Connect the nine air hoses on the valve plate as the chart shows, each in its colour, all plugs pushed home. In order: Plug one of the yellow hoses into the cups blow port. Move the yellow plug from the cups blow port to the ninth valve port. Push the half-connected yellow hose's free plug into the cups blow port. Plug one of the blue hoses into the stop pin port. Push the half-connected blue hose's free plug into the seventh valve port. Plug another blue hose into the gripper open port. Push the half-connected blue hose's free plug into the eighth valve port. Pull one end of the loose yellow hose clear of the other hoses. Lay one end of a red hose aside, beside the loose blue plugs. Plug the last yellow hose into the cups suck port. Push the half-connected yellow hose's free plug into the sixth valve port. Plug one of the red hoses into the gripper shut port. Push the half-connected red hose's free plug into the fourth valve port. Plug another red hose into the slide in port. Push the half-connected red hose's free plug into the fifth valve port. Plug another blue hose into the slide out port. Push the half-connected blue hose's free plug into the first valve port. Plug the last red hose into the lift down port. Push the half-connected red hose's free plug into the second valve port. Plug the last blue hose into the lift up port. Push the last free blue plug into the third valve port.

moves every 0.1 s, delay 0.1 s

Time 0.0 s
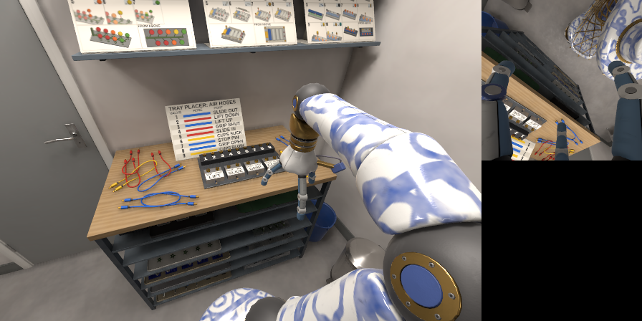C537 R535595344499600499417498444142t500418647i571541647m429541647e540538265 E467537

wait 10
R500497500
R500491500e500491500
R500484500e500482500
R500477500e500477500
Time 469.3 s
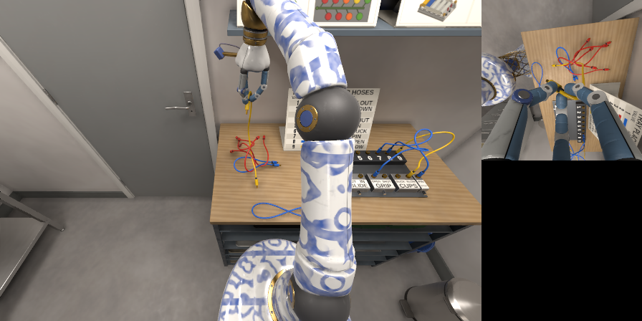C550 R505578385496600499552503585009t500484649i510507649m493504647e534545312 E500550

R504485485505483496500
R505483484505483497500
R505483483504483497500
R505486485503486498500
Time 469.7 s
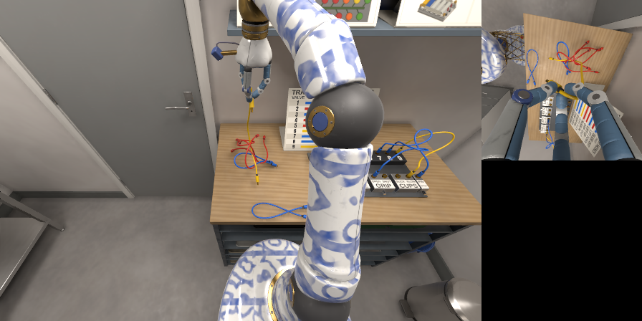C550 R507572378500600506529494596009t500484649i511508649m493504647e536539303 E500550

R505490488502490499500
R503494494501495500500e505497493
hold
R500500500500500500500
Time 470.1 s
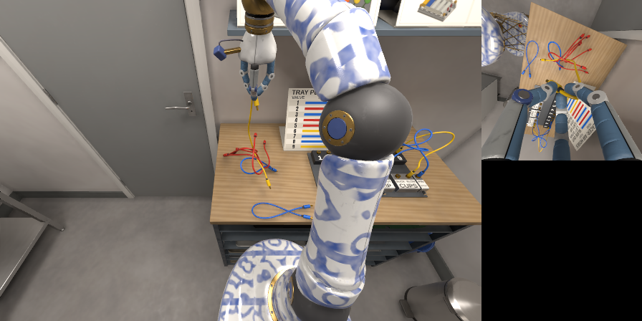C550 R508568374500600509517491598009t500484649i511508649m493504647e537537299 E500550

hold
hold
hold
hold
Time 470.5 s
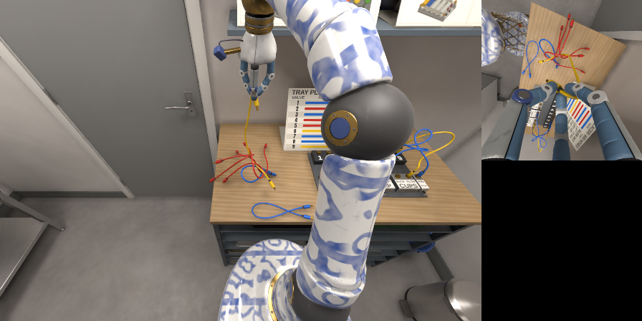C550 R508568374501600509517491598009t500484649i511507649m493503647e537537299 E500550

R500499500
hold
hold
hold
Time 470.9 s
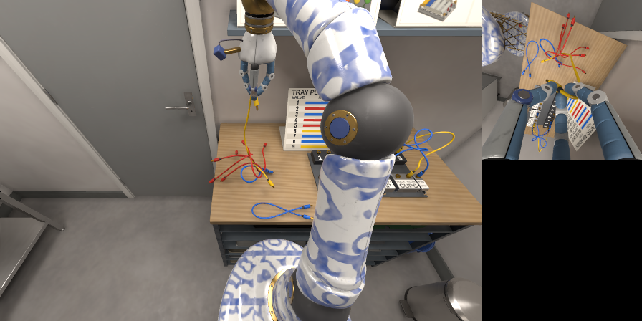C550 R508568374501600508517492598009t500484649i511508649m493503647e537537299 E500550

hold
hold
hold
hold
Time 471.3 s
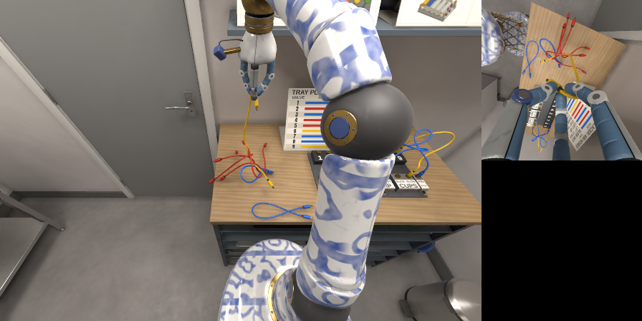C550 R508568374501600508517492598009t500484649i511508649m492503647e537537299 E500550

hold
hold
hold
hold
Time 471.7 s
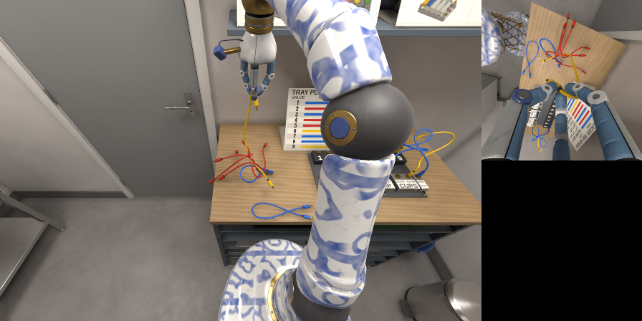C550 R508568374501600508517492598009t500484649i511508649m492503647e537537299 E500550

hold
hold
R511499503499500500500
R522499505498500500500
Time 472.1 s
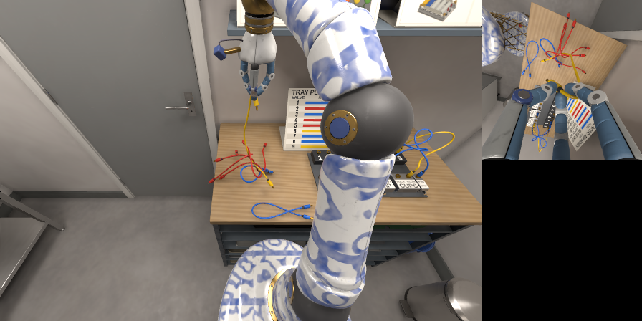C550 R508568374501600508517492598009t500484649i511508649m492503647e538537299 E500550

R527499507498500501500
R527500507498500501500
R527501506498500500500
R527503507498500500500
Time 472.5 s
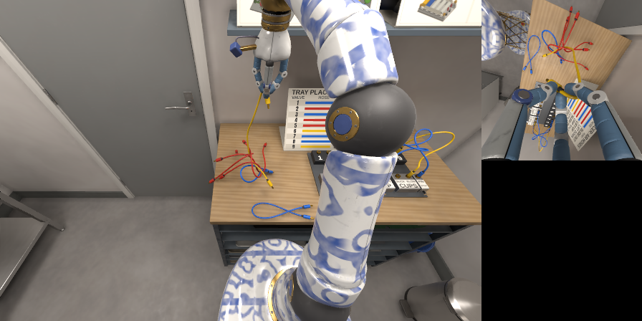C550 R519568377500600505517495598009t500484649i511508649m493503647e541539302 E500550

R525507506498500500500
R523512504498500500500
R520517501
R517519499
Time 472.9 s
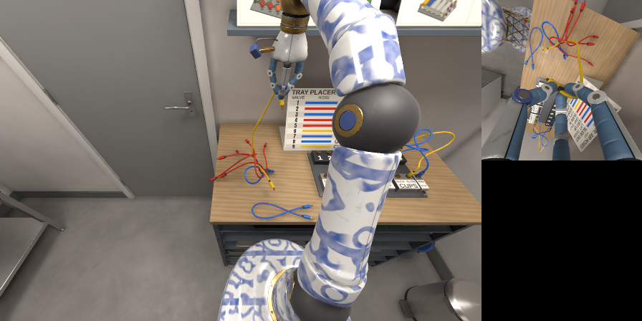C550 R530573379499600502517498599009t500484649i511508649m493503647e545539302 E500550

R518518494
R519515490
R520511486
R521507484
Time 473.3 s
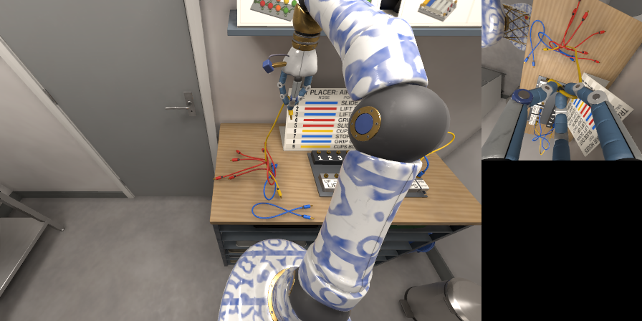C550 R537580376499600502517498599009t500484649i511508649m493503647e547536295 E500550

R521505483
R521503483
R521502483
R520502483
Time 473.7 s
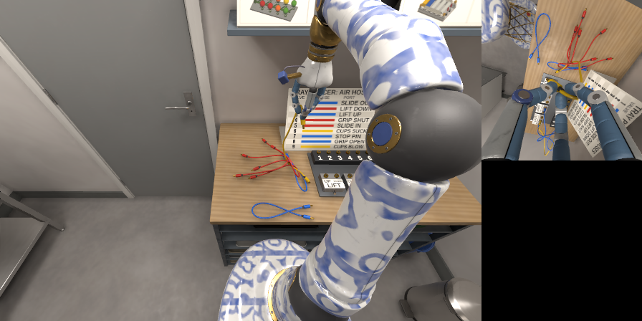C550 R546583369499600502517498599009t500484649i511508649m493503647e547533286 E500550

R517502485
R512501489
R506500495
hold
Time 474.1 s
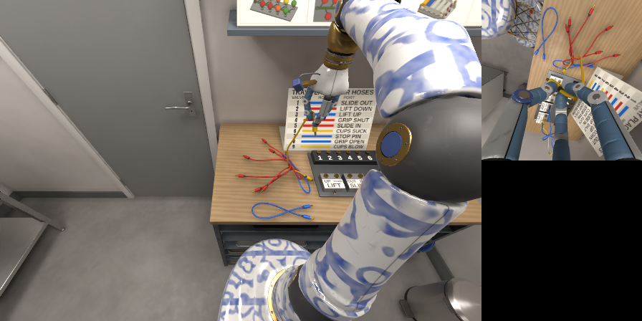C550 R552584364499600502517498599009t500484649i511508649m493503647e546531282 E500550

hold
hold
hold
R500499500
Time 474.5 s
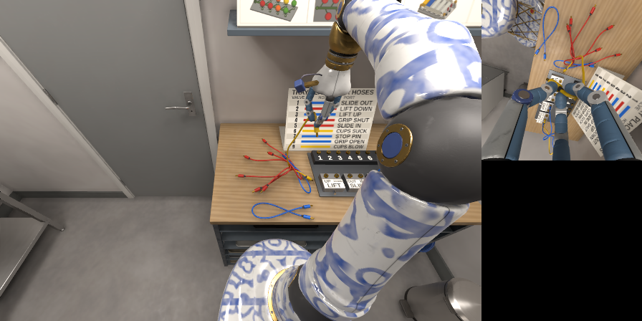C550 R553584363500600502517498599009t500484649i511508649m493503647e546532282 E500550

hold
hold
hold
hold
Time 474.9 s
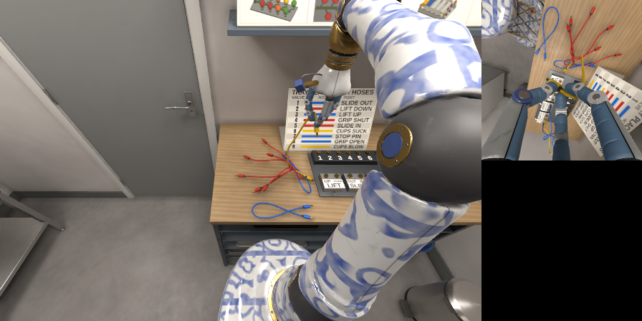C550 R553584364500600502517498599009t500484649i511508649m493503647e546532282 E500550

hold
hold
hold
hold
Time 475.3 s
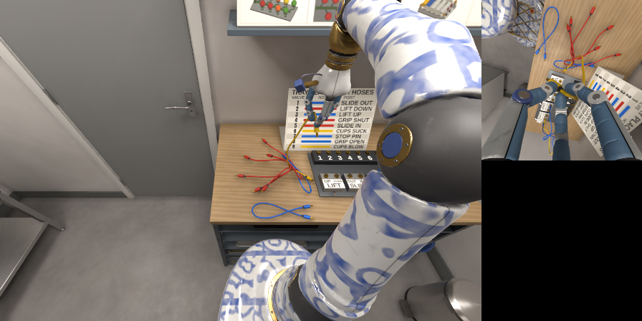C550 R553584364500600502517498599009t500484649i511508649m493503647e546532282 E500550

hold
hold
hold
R491510502499505501500
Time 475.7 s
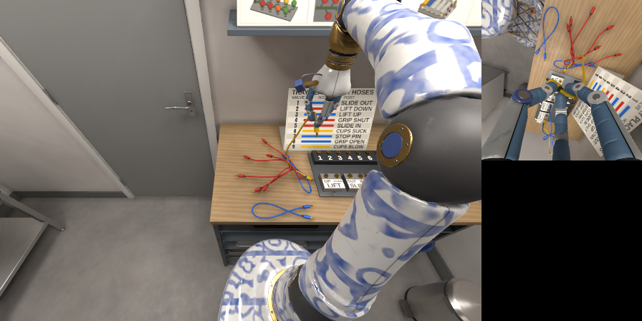C550 R553584364500600502517498599009t500484649i511508649m493503647e546532282 E500550

R481521505499509501500
R476527506499511501500
R476527505499512501500
R477526504499512501500
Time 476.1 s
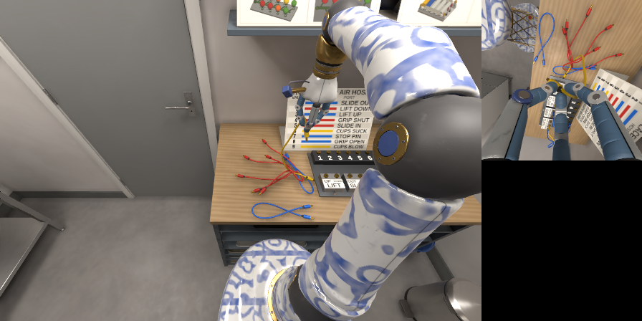C550 R545592366499600500529500596009t500484649i511508649m493503647e545532284 E500550

R477526505499512501500
R475526505498512501500
R474526505498512502500e504504513
R475526505498513503500
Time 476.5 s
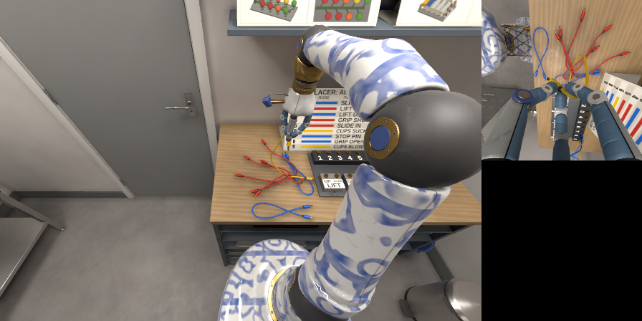C550 R535604368498600497546504589009t500484649i511508649m493503647e546534289 E500550

R476526505498515503500
R475526504498515503500
R474525504498516504500
R475525503497516505500
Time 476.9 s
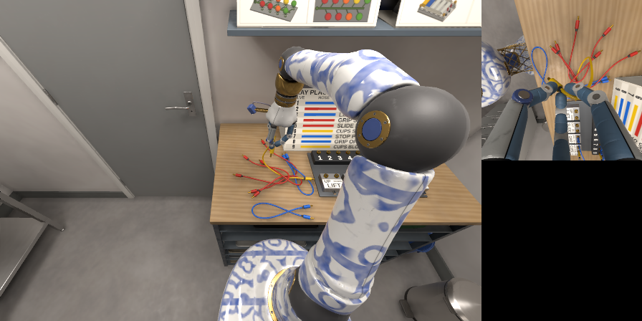C550 R525615370493600495563509577009t500484649i511507649m493503647e546536295 E500550

R475525503496516505500
R475524504496516505500
R474524504497516505500
R474524503497516506500
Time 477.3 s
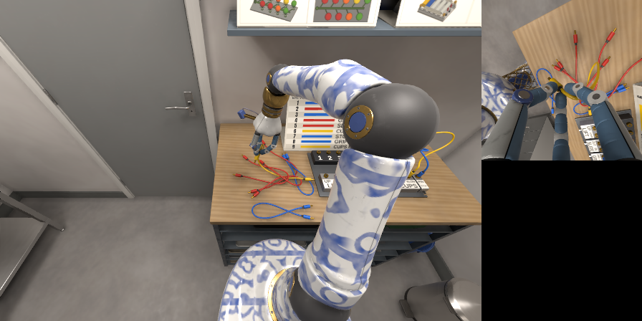C550 R514626372484598491579518559008t500484649i511507649m493503647e545540302 E500550

R473523501497516508500
R473522502497516509500
R472521503497515510500i496497498m500502500
R471521504497514511500i493495496m500504500
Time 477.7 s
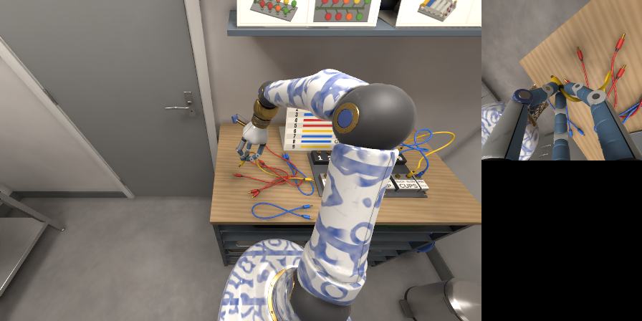C550 R503636373472596491588529538007t500485649i511507649m493502646e545543308 E500550

R470520504497514512500t500504499i491494495m501506500
R469519504497513512500t500505499i492494495m502506500
R469519505497513513500t500506499i492494495m503504500e509514516
R469518506498512514500i493494495m502499500e513517518
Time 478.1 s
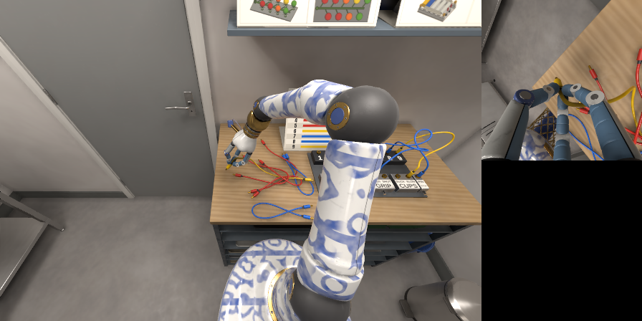C550 R490645374455589493587545519005t500488649i507505647m493508647e547548315 E500550

R472517506499511515500e514518517
R477513504499508513500e512515514
R482508503500506510500e510513511
R490503502e507507506
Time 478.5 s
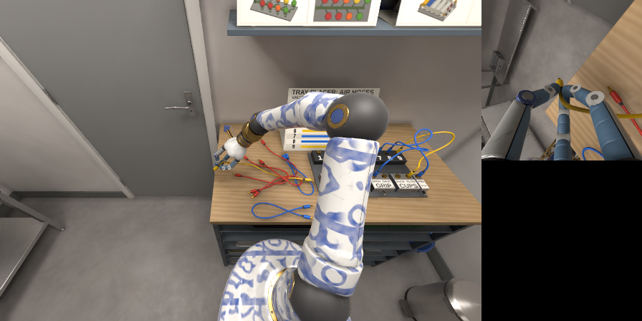C550 R478651376439579498579561505004t500489649i506505647m494508647e551554321 E500550

R497501500500501502500e503503502
hold
hold
hold
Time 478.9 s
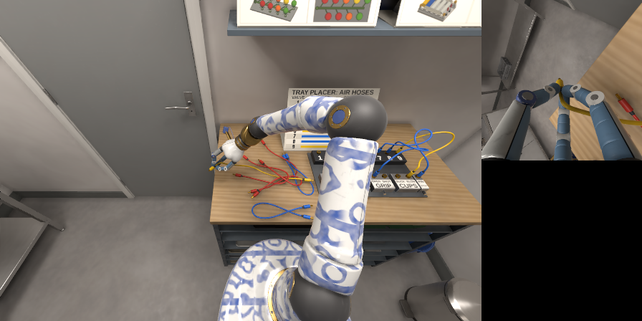C550 R477652377437577499577563504004t500489649i506505647m494508647e552555322 E500550

R492504500500500501500
R483508499500500503500
R480510500500500504500
R481510500500500503500
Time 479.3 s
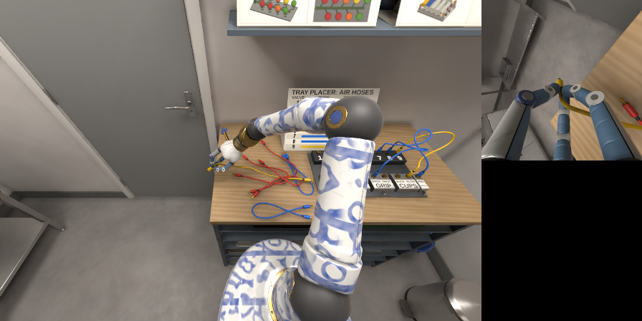C550 R472654376435576499576565504004t500489649i506505647m494508647e551558325 E500550

R481509500500500503500
R480508500501500503500
R480507501
R480507501500500502500i501499500m499495499
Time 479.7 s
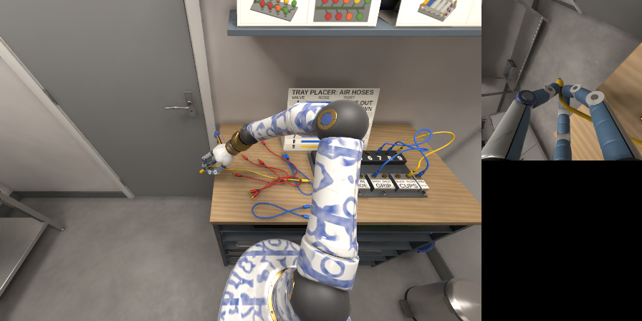C550 R464658377432573499573568504004t500489649i506505646m494508647e548563329 E500550

R480505500500500502500i502498500m499492498
R481504500500501502500i502497500m500491497
R480503500i501496500m501491497
R481505501500500501500m502490496
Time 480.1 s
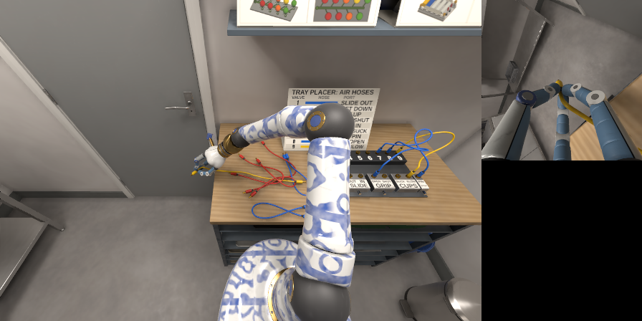C550 R455660377430571499571570503004t500488649i508504647m492506647e544566332 E500550

R484505500i498499500m503489496
R489503500501500501500
R494501499
hold
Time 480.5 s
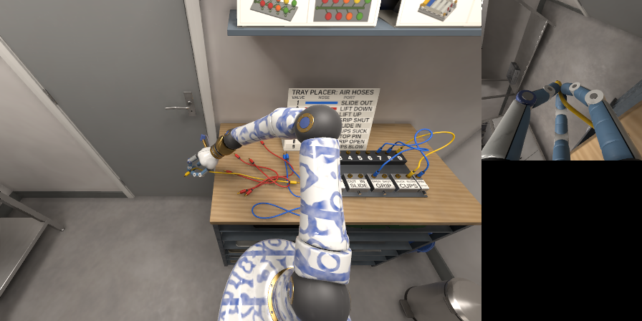C550 R449662377429571499571571504004t500488649i509502647m491504647e541569334 E500550

hold
R500500500
R501500499500499500500
R506501493500493498500
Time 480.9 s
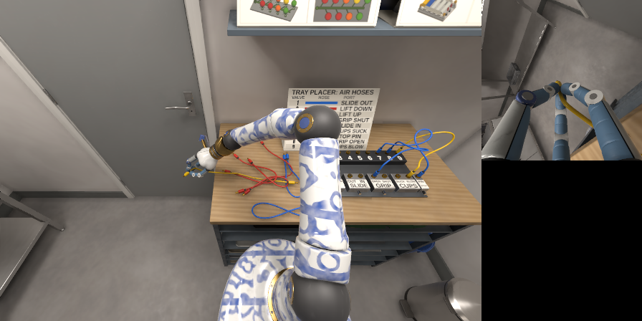C550 R449662377429571499570571504004t500488649i508502647m491504647e542569334 E500550

R511501486501487496500
R514501483501483496500
R515500483501482496500
R515501485501482496500
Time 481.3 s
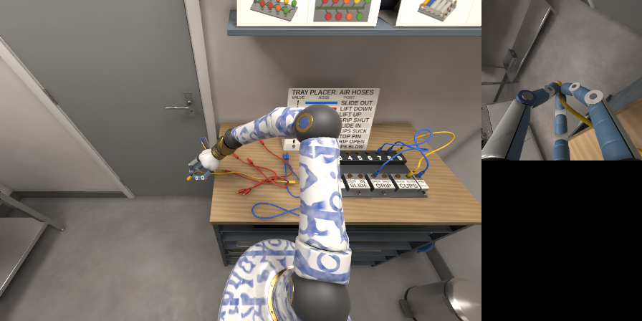C550 R454663371434574487571567519004t500487649i508502647m491503647e541567333 E500550

R513501485501481496500e499502501
R513502485502481497500
R513502487502482497500
R512502489502482496500
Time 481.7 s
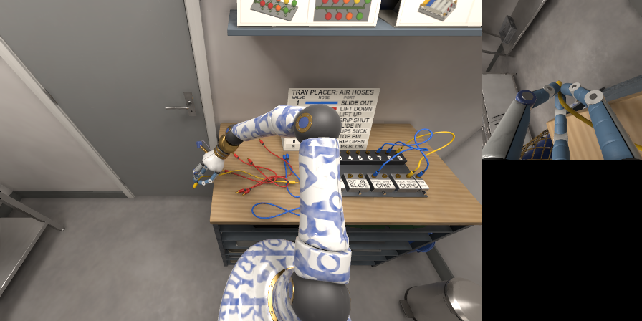C550 R459663365443577473567563539004t500487649i508502647m491503647e541567333 E500550

R510502490503481496500
R510502492503481497500
R511502492502481497500
R510503493501481497500
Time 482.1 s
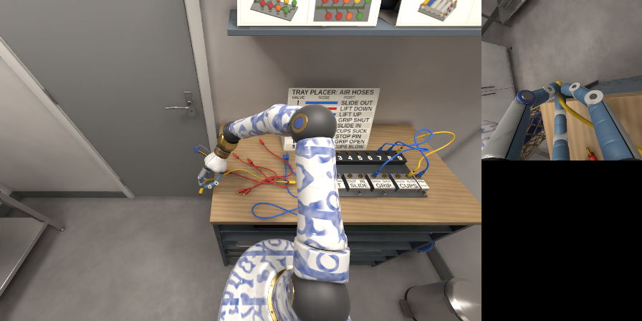C550 R464664360455581462556558558004t500487649i508503647m491503647e538568334 E500550

R509503493501481497500
R509503492501481498500
R509503492501481498500
R509503493500481498500
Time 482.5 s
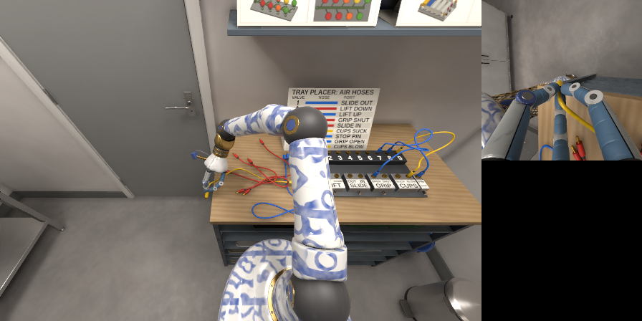C550 R468666357470583453540556573004t500487650i508503647m491502647e534571335 E500550

R509503493500481498500
R509503494499481499500
R510503494499480499500
R510503494499480499500
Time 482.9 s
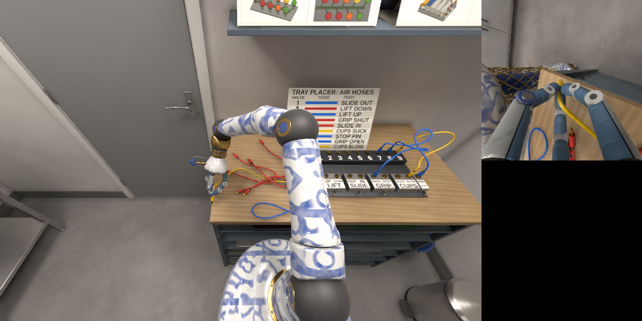C550 R471667354485583447519555581004t500487650i508503647m491502647e530574337 E500550

R509503494500481500500
R509503495500481500500
R511503495499481499500e494507503
R511503495499481499500
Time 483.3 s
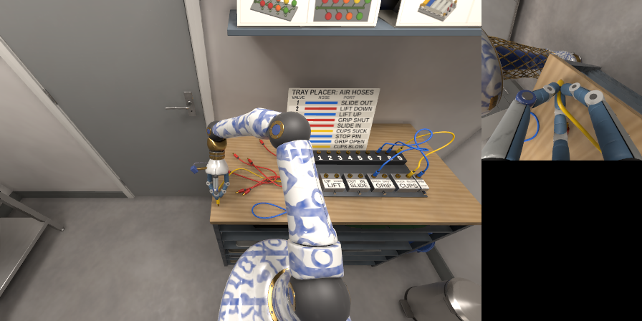C550 R476668351501583444495556583004t500487650i508503647m491502647e527576337 E500550

R510502496499481500500
R510501496499481500500
R511501497499481499500
R511502497500481499500
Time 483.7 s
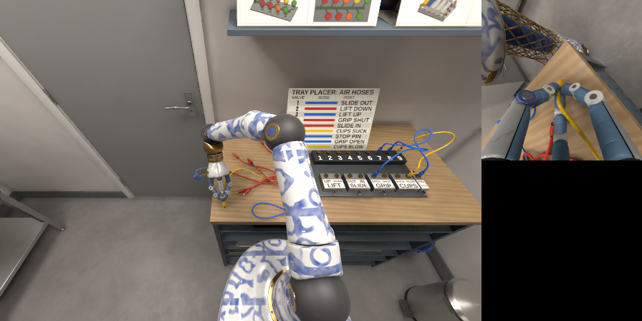C550 R481669349516582445473557578005t500487650i508503647m490502647e524577337 E500550

R511502497500481499500
R511502498499481499500
R512502498499481499500
R512503498500481498500
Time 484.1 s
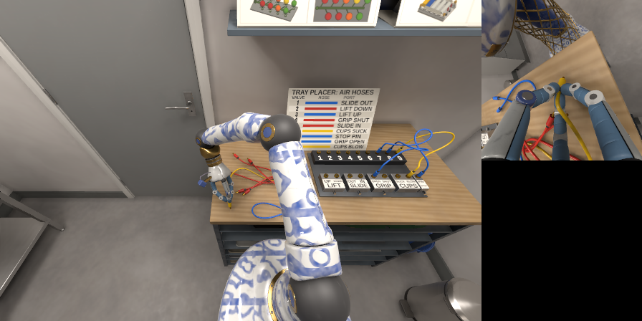C550 R486670347532581451453558567005t500487650i508503647m490502647e522576337 E500550

R513503498499481498500i499502499m504503500
R513503499499481497500i498504499m507505499
R514503499499481497500i498505499m508504499e498499499
R514502498498481497500i496504498m509502497
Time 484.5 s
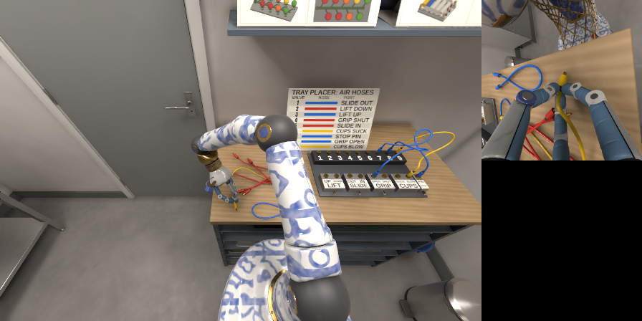C550 R492672347546580461439560551005t500489649i509506648m491506648e520575336 E500550

R514502498498482497500i494501497m507498497
R514503499498482497500i492497496m506494496
R515503499498482497500
R516503501499482497500
